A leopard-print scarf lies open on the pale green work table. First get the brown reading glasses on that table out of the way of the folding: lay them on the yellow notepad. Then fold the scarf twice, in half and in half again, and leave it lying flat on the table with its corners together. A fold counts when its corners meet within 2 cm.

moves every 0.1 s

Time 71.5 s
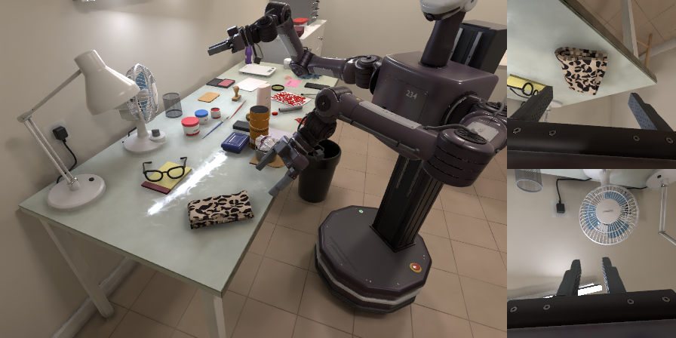C537 R458570520406534501499500400030e553593568 L506629407433572480528499404110e596576362

hold
hold
hold
hold
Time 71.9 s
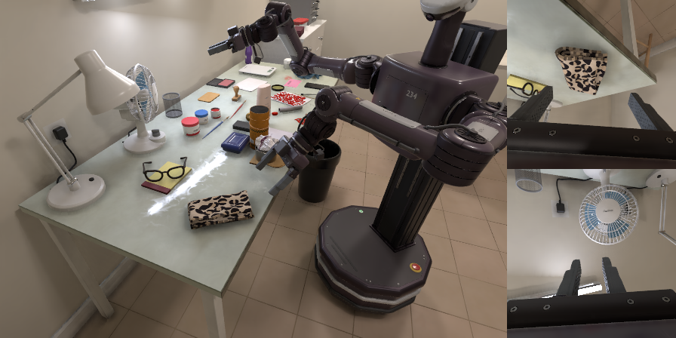C537 R458570520406534501499500400030e553593568 L506629407433572480528499404110e596576362

hold
hold
hold
hold
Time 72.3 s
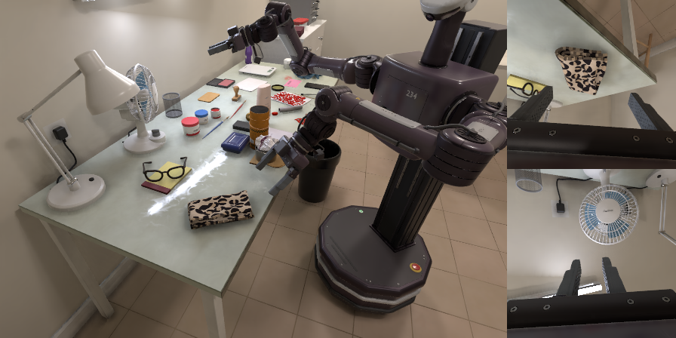C537 R458570520406534501499500400030e553593568 L506629407433572480528499404110e596576362

done
